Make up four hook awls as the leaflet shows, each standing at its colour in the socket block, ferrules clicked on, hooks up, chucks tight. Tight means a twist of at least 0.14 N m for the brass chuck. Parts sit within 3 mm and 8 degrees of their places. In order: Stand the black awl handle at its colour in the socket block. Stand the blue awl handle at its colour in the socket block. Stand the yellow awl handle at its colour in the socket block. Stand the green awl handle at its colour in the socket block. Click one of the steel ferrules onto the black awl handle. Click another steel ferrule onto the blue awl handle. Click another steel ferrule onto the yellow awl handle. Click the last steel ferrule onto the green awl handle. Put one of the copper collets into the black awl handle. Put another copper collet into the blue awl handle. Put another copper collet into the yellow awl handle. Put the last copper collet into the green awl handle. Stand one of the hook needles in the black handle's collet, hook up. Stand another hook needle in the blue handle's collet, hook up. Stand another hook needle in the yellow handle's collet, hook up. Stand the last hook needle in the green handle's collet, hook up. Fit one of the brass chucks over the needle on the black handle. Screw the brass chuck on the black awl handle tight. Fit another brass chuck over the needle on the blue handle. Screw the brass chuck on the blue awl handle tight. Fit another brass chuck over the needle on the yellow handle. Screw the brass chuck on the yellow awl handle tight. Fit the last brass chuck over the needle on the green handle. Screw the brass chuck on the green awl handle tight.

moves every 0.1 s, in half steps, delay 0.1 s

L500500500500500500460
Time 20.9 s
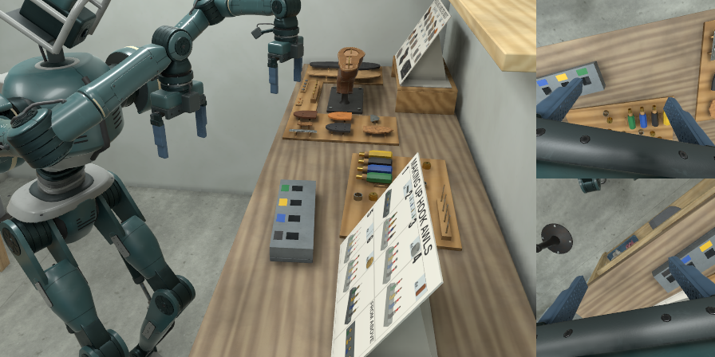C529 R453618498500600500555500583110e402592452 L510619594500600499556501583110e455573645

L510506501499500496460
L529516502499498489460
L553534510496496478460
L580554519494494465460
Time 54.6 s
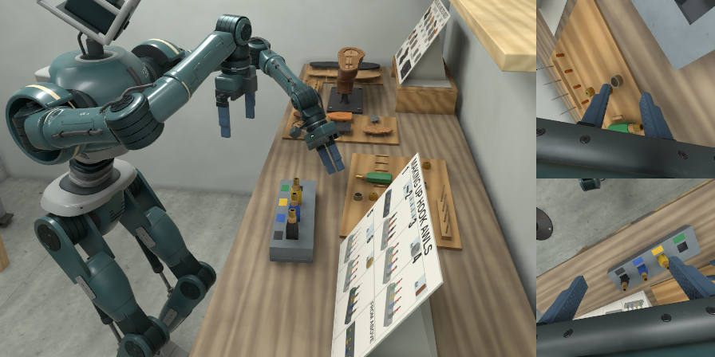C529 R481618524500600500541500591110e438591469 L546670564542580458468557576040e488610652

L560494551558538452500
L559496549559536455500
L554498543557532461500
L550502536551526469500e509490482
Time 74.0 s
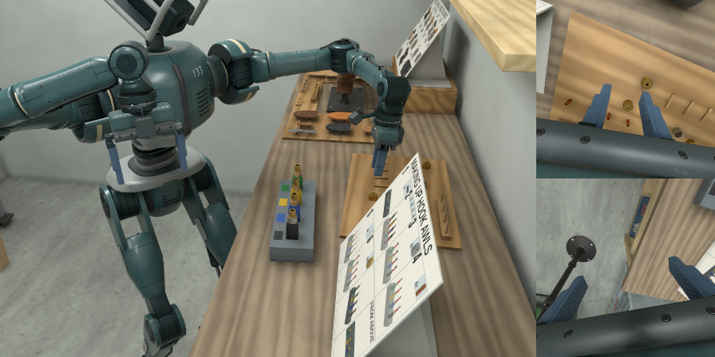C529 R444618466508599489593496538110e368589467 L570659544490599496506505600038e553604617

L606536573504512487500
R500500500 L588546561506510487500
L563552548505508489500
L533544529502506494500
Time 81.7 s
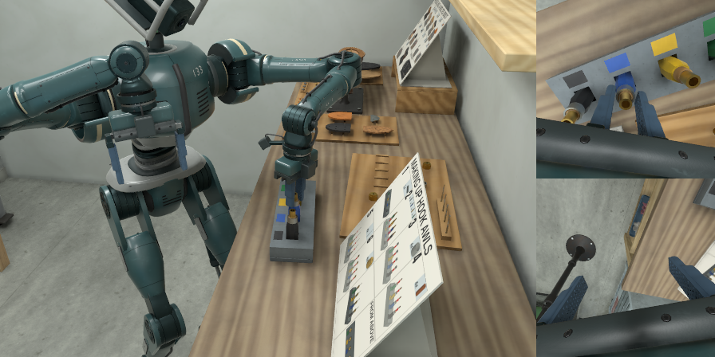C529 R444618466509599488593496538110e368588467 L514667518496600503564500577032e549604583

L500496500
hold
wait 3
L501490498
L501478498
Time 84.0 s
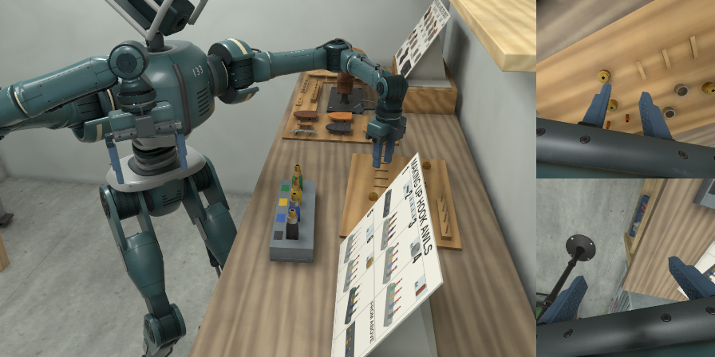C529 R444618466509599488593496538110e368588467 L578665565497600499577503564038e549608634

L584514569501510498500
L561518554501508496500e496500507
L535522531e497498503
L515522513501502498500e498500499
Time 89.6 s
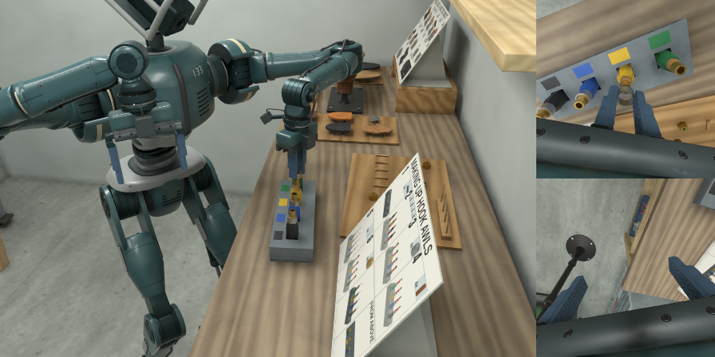C529 R444618466509599488593496538110e368588467 L515658537500600500564501577021e553601602

L499520502
L500524500
L500526500e499504496
L502526501
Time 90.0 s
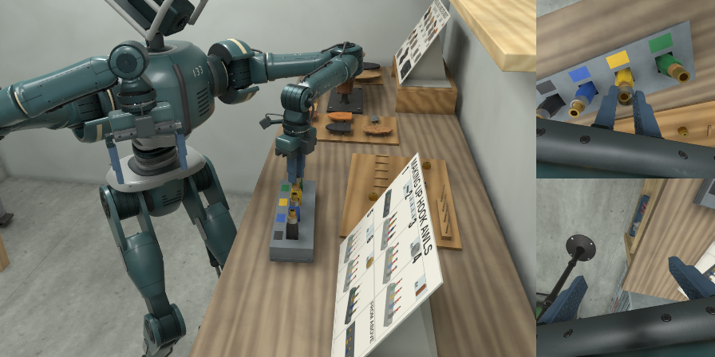C529 R444618466509599488593496538110e368588467 L515662537500600500563500577021e553603602

L502524501
L501528502
L501534502
L502526501
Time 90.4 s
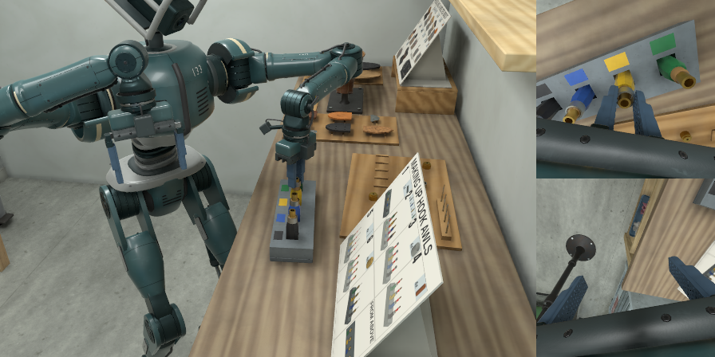C529 R443618466509599488593496538110e368588467 L515667538500600499563501577021e553604602

hold
hold
hold
L501502502501500498517
L501500504
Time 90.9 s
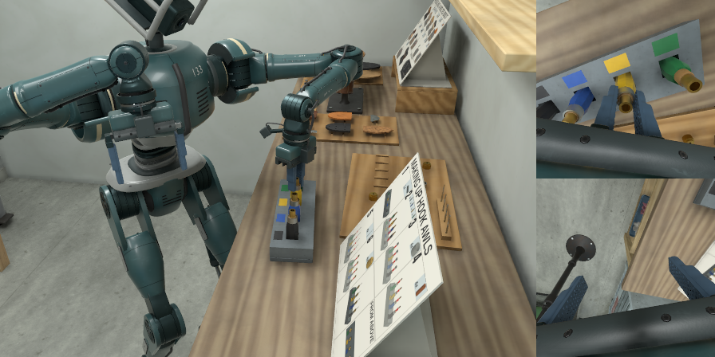C529 R443618466509599488593496538110e368588467 L515667537499600499563501577021e553605602

L501498502
hold
hold
hold
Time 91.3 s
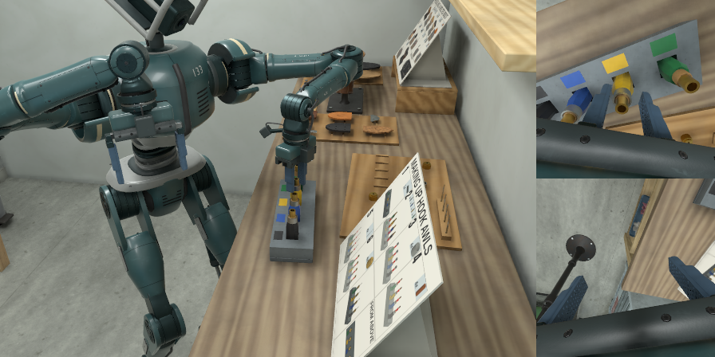C529 R444618466509599488593496538110e368588467 L515667538500600499563500577038e553605602

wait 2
L499492502
L499482502
L504466499
L513456500
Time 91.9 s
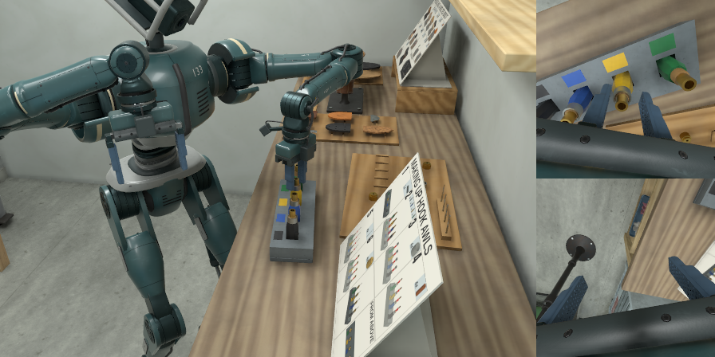C529 R444618466509599488593496538110e368588467 L515665538500600499563500577038e553604603

L536456511499498502500
L562466524499494504500
L587476536496492505500
L607486542496492505500e492508583
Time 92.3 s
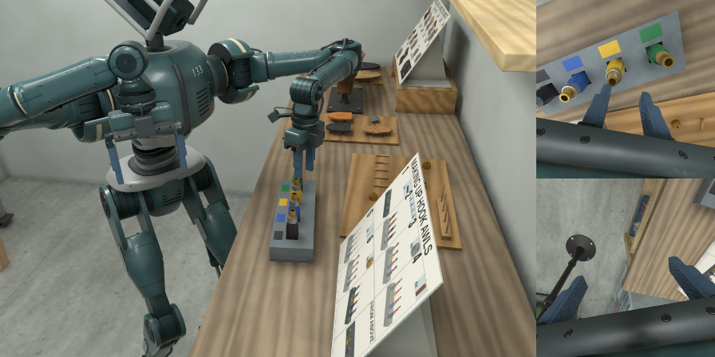C529 R443618466509599488593496538110e368588467 L522657540499600499562502578038e553602609

L619498543499492504500e490508570
L625506541499492502500e490510555
L625508541500492500500e491512545
L625508543500492500500e492510535
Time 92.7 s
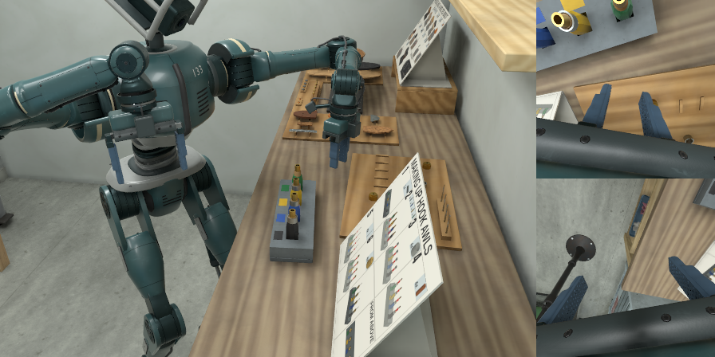C529 R444618466509599488593496538110e368588467 L546656548496600497557505582038e551604624

L621508542500492500500e494504519
L622512540500492500500
L625518541501492498500
L624528545503490497500
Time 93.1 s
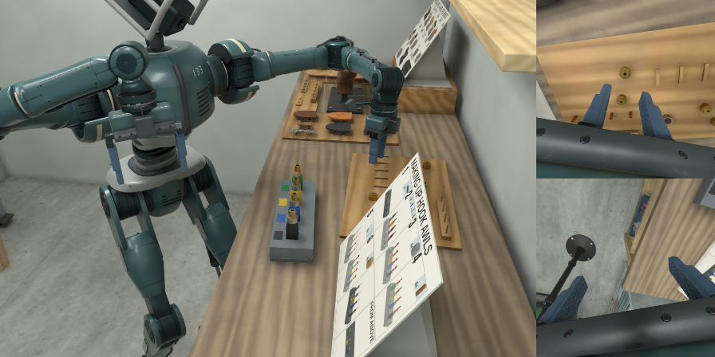C529 R444618466509599488593496538110e368589467 L572658556495600496552506585038e550606629

L621536550504488495500
L612542552504488493500
L591546544504488493500
L567548528504490493500
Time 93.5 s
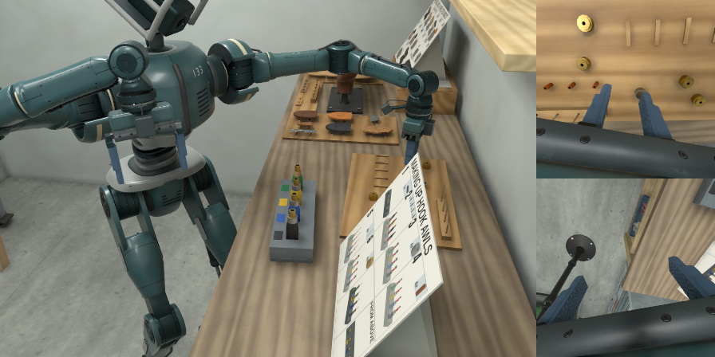C529 R444618466509599488593496538110e368588467 L598664566497600497546504589038e551608625

L538540511
L516526503e500500487
L502512499
hold
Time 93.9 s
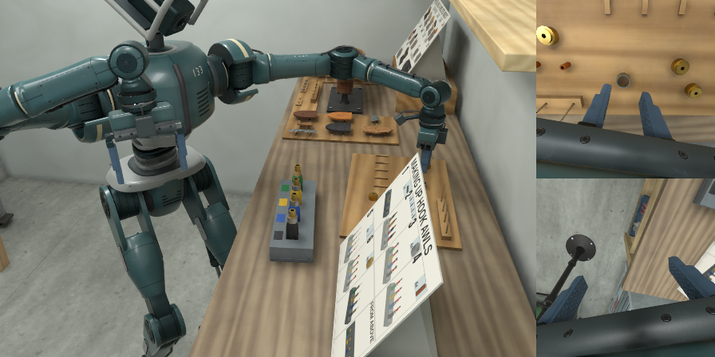C529 R444618466509599488593496538110e368588467 L607673570499600499542501591038e552610621

L499502498
hold
hold
hold
L501512498
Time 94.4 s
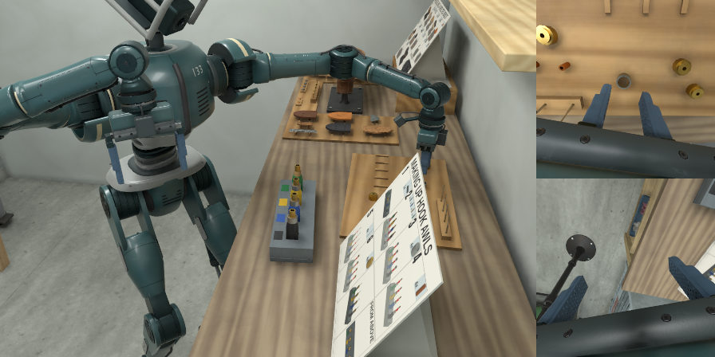C529 R444618466509599488593496538110e368588467 L607673570500600499542501591038e552610621

L499528496
L499544496
L497552495
L497544497
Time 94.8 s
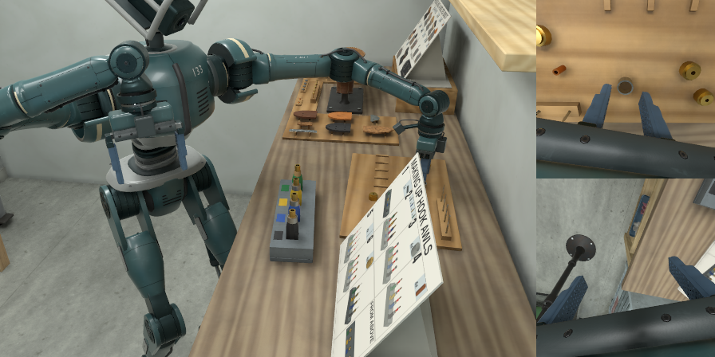C529 R444618466509599488593496538110e368588467 L607680569500600499542501591038e553611620

L499530498
L500516500
hold
hold
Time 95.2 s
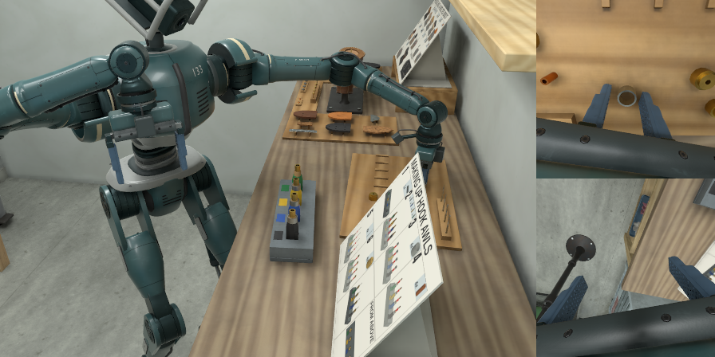C529 R444618466509599488593496538110e368588467 L606685569500600499542501591038e553614619

L500498500502500501473
hold
L500500500
hold
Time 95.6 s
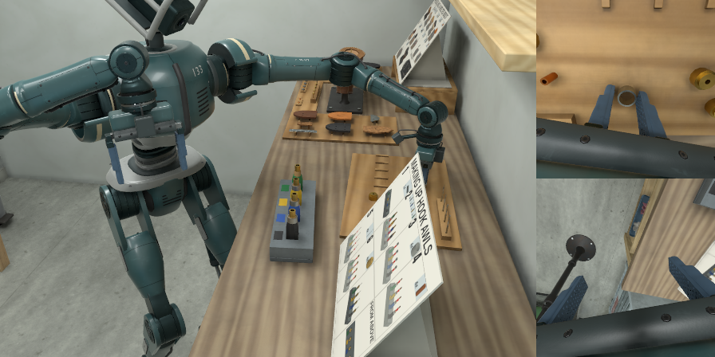C529 R444618466509599488593496538110e368588467 L606685569500600500542500591025e553614618

hold
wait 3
L500490500
L498480499
L487466496
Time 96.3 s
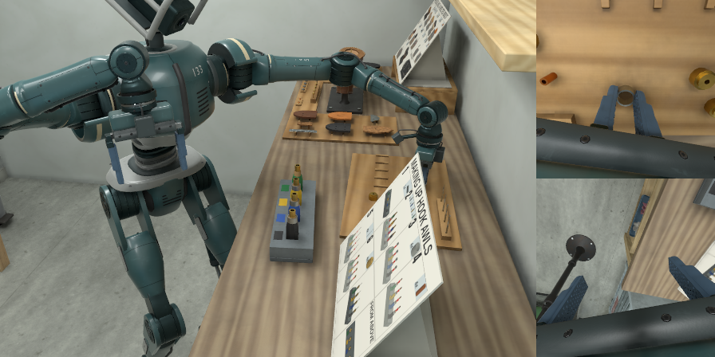C529 R444618466509599488593496538110e368588467 L606685569500600500542500591022e553614619

L467456492500502500500
L436454485500506500500
L406458481500508500500
L386460477499510502500
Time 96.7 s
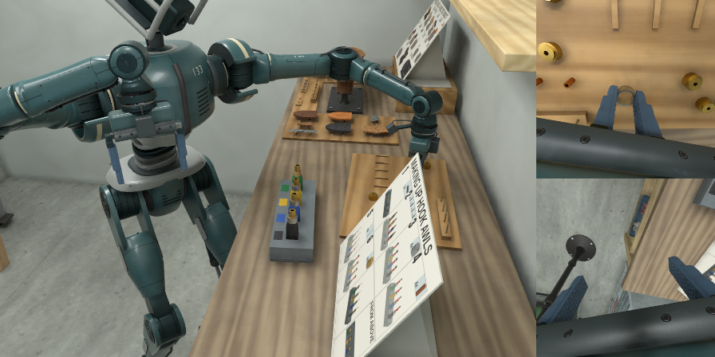C529 R444618466509599488593496538110e368588467 L600677568500600500543500590022e552611624

L378460476499510502500
Re500500500 L372458473499510502500e490486528
L371456470499510502500
L372456473501510502500
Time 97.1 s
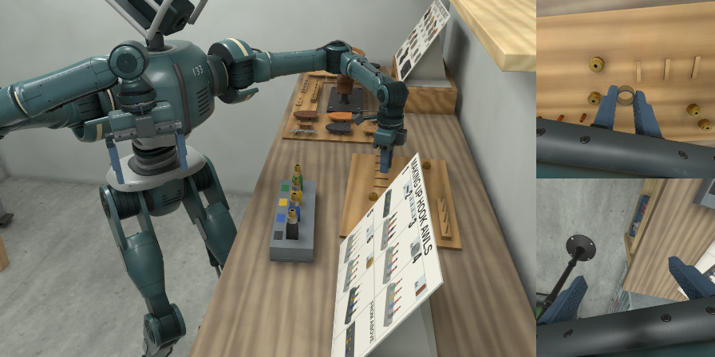C529 R444618466509599488593496538110e368588467 L575668563501600499550500587022e549609634

L376458476501510502500
L374462475501512502500
L370470474501512502500
L374470475499510502500e511480457
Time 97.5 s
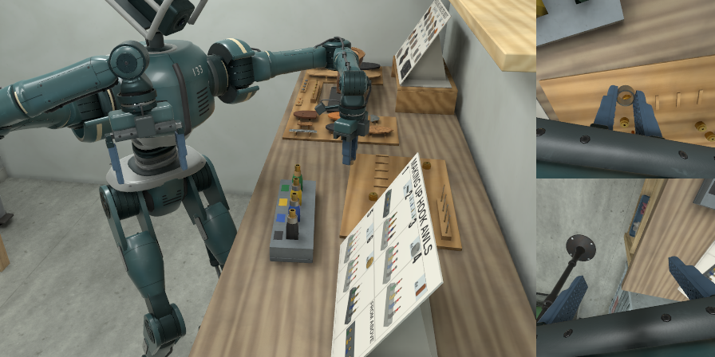C529 R444618466509599488593496538110e368588467 L548659558501600500556500583022e549607633

L383468478499510502500e511472455
L406482481499508502500e510482451
L429504485501508502500e510492459
L461516491
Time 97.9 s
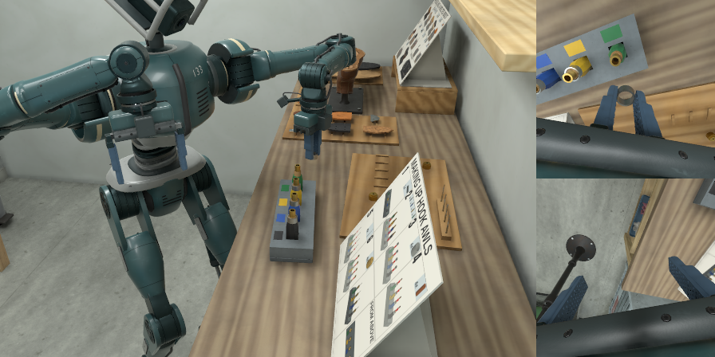C529 R443618466509599488593496538110e368588467 L525653554501600499562500579022e551603624

L485516494
L497510497
hold
hold
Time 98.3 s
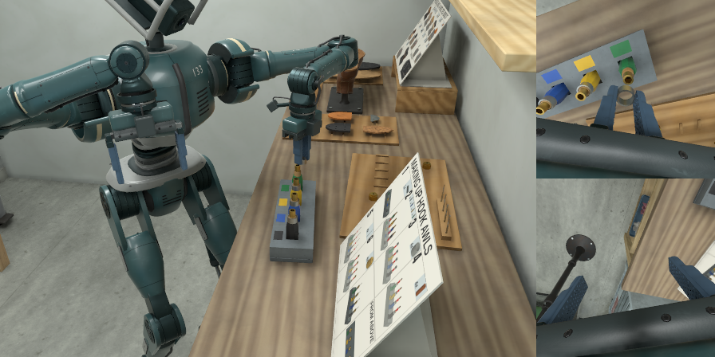C529 R444618466509599488593496538110e368588467 L520656553500600500563500577022e552603621

L490504507
L484506512
L486506511
L492506506
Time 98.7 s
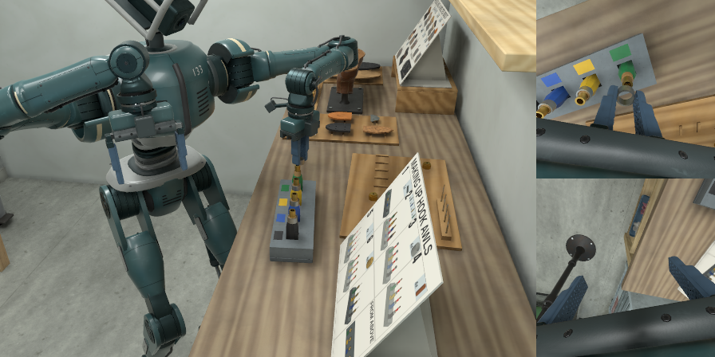C529 R444618466509599488593496538110e368588467 L518657554500600500563500577022e552603621

L497512503
L501518502
L501522502
L501524502
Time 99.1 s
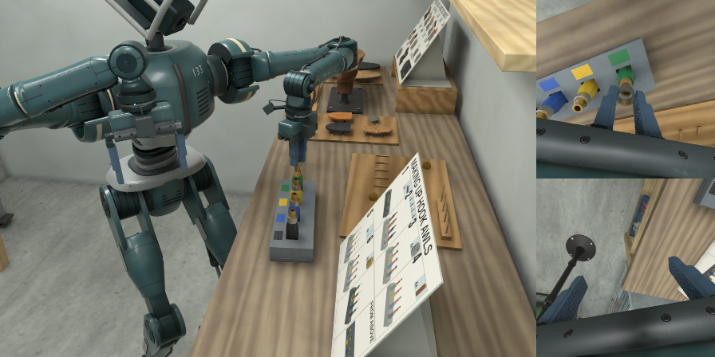C529 R444618466509599488593496538110e368588467 L517659555500600500563500577022e552604622

L501526502
L502528501
L501526498
L501528498
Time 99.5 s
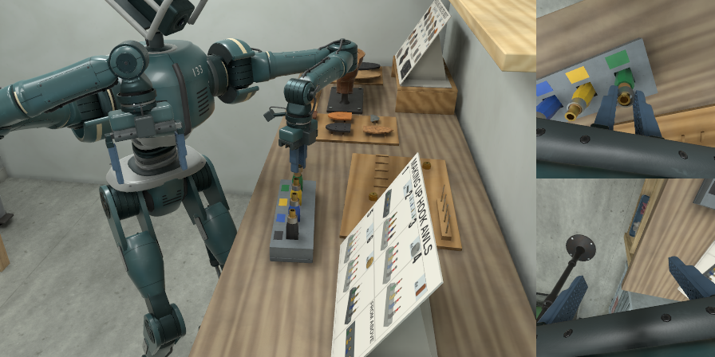C529 R443618466509599488593496538110e368588467 L517664556500600499563501577022e552606622

L501514498
hold
hold
hold
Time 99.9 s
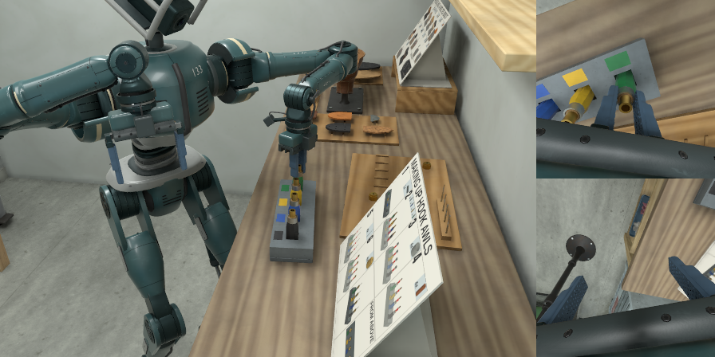C529 R443618466509599488593496538110e368588467 L517667555500600499563501577021e552607622

L502500501500500500517
L502498499
L502496499
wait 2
L500498500
hold
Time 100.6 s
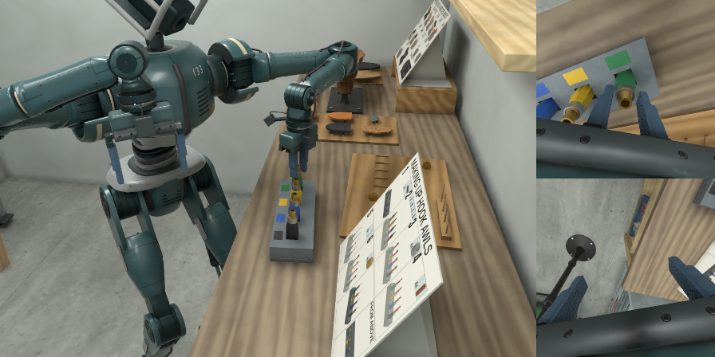C529 R444618466509599488593496538110e368588467 L518667555500600499563501577036e552607622

hold
L499490502
L499478502
L504460501499498502500
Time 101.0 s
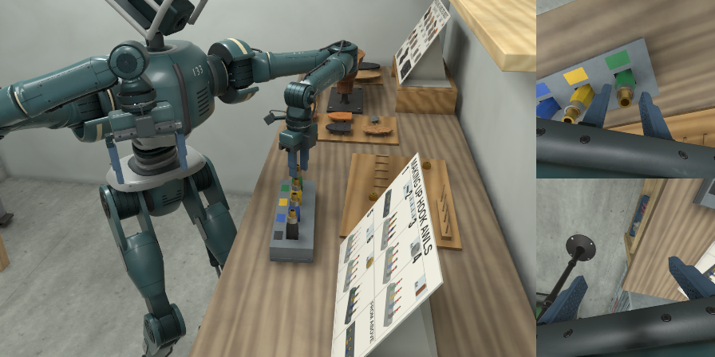C529 R444618466509599488593496538110e368588467 L518665555500600499563501577038e552607622

L510450501496494507484
L531452501486482521500
L553462503475468534500
L577468508469456547500
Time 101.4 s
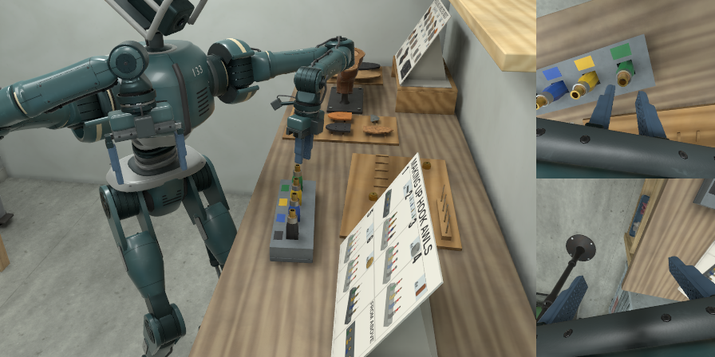C529 R443618466509599488593496538110e368588467 L522656555490599492556512582024e551605628

L591474508469448556500
L597484495474444559500
L597492476481442563500
L597504445492442562500
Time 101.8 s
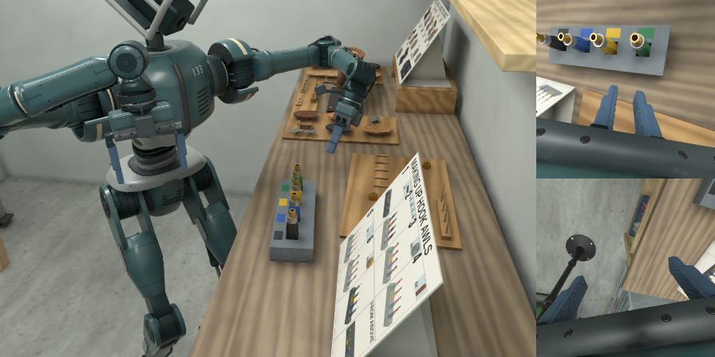C529 R444618466509599488593496538110e368588467 L540651555460584464510543590022e543609647

L597514418503442559500e539500424
Re498496501 L595524403514440552500e541498402
L595528399524436545500e538502392
L598530400534432533500e528500385
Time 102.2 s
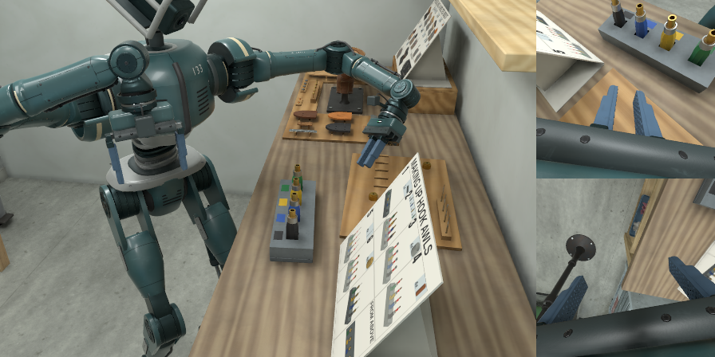C529 R444618466509599488593496538110e368588467 L561655538448567447455531584022e549610633

L600534402539430524500e520494383
L600536407542426514500
L597538412544422507500
L580532428542420498500
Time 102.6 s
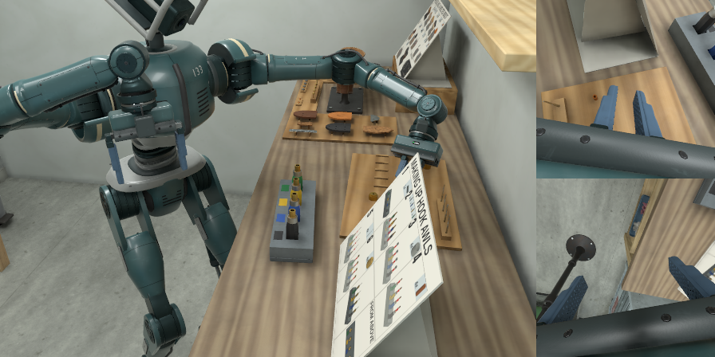C529 R444618466509599488593496538110e368588467 L581661518465575444416501554022e553610609

L558526446540420493500
L519524477533428489500e496458478
L488526499524442488500e498454508
L483526509515464492500e498470514
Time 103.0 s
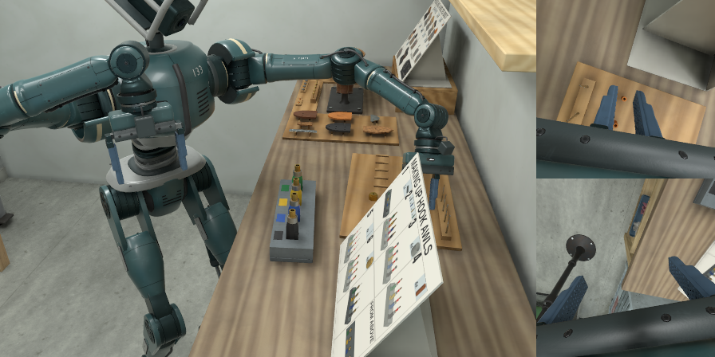C529 R444618466509599488593496538110e368588467 L590668509496589455400497503022e552605595

L490522507507482496500e499486504
L497516503
L498506499501498498500
hold
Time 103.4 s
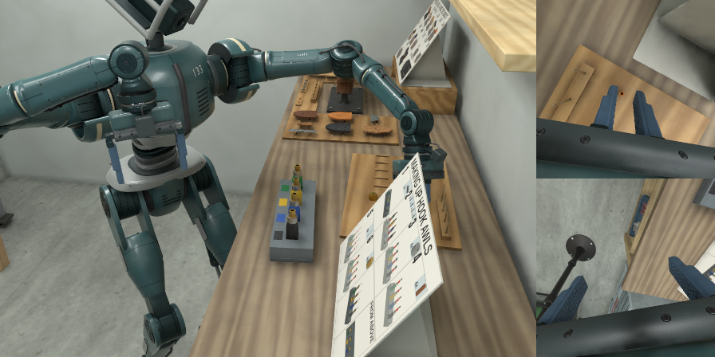C529 R444618466509599488593496538110e368588467 L588671511504591460400500490022e552600597

hold
L501512502
L503528503
L503544503
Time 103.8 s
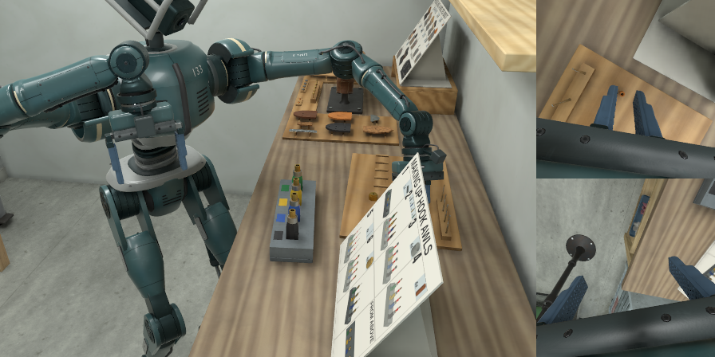C529 R444618466509599488593496538110e368588467 L588673511505591460400501490022e552601597

L501548502
L501542502
L499530502
L500514500
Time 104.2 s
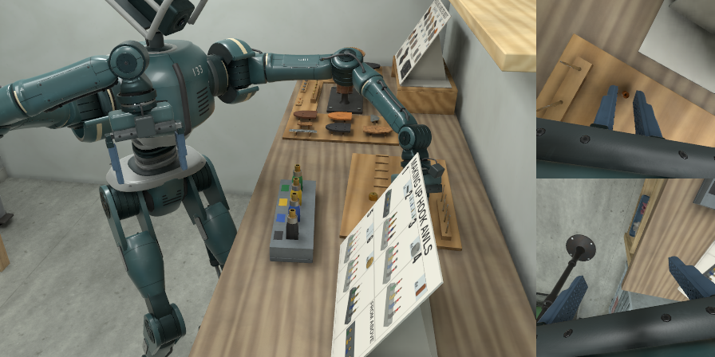C529 R444618466509599488593496538110e368588467 L589682511505591460400501490022e552606595

L500504500
hold
L500500500502500501478
hold
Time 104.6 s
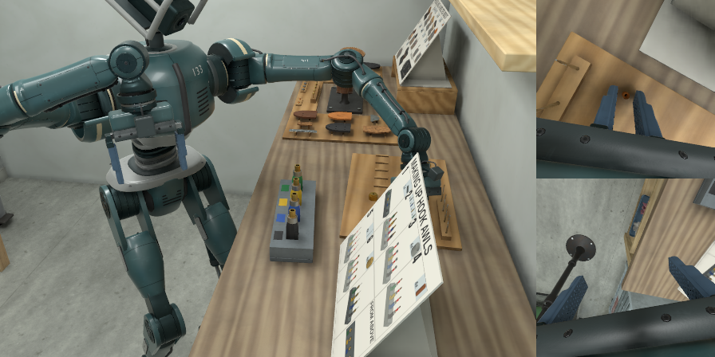C529 R444618466509599488593496538110e368588467 L588683511505591460400501490022e552607595

L500500500500500500500
hold
hold
hold
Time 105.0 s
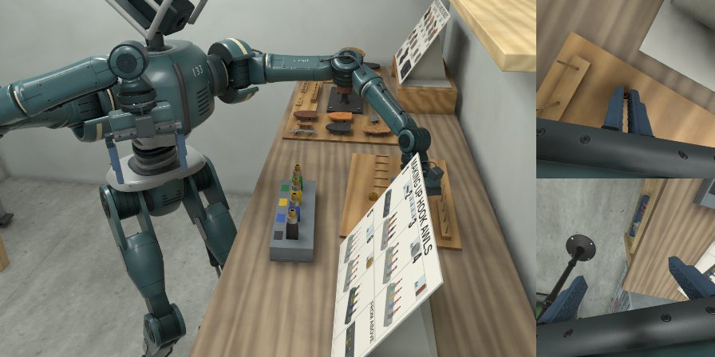C529 R444618466509599488593496538110e368588467 L588683511505591460400501490007e552607595

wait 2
L500492500
L500484500
L502470501
L502462501
L500456500
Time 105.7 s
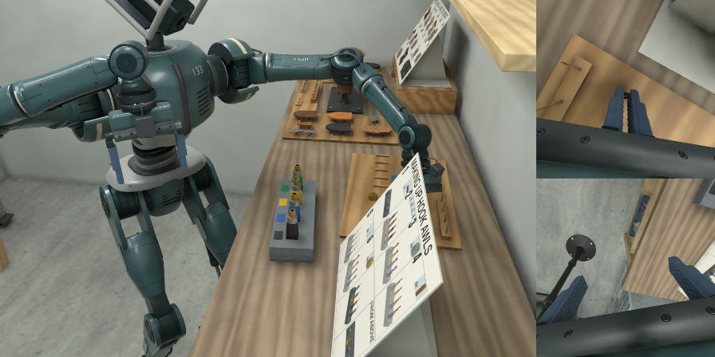C529 R444618466509599488593496538110e368588467 L589680511505591460400501490007e552605596

L499454498e497472503
L491454495501506498500
L479456494500514494500
L454462495499530483500
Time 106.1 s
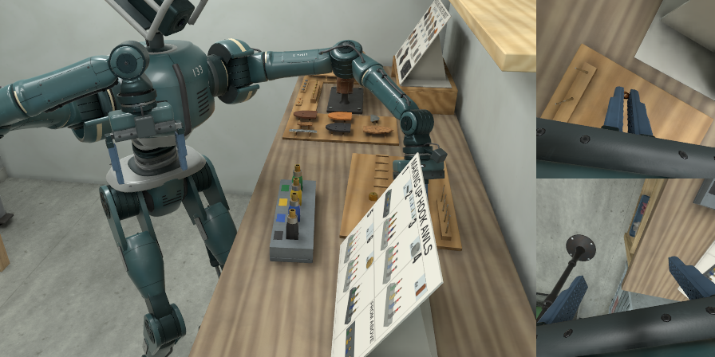C529 R444618466509599488593496538110e368588467 L588670511505591460400501492007e552600597

L428466496498548472500
L412468495498562466500
L412470493499570462500
L433478488499572460500e500496523
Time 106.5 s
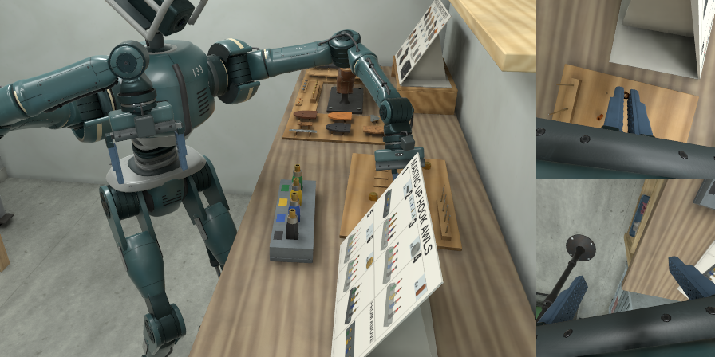C529 R444618466509599488593496538110e368588467 L575663510508590456405520523007e552595604

L452486486500572458500e501506517
L466492488500570456500e501504511
L470492489501570454500e499496504
L471492492503568453500
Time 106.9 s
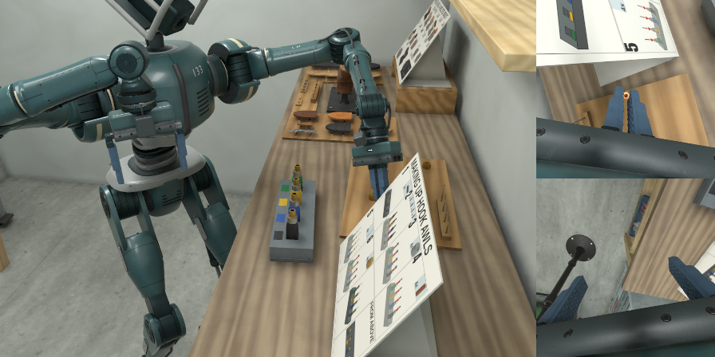C529 R444618466509599488593496538110e368588467 L563659508511586450438545565007e552594608

L471494492505568454500
L474494490505568454500
L474496488505566454500e498490493
L472496488508566452500
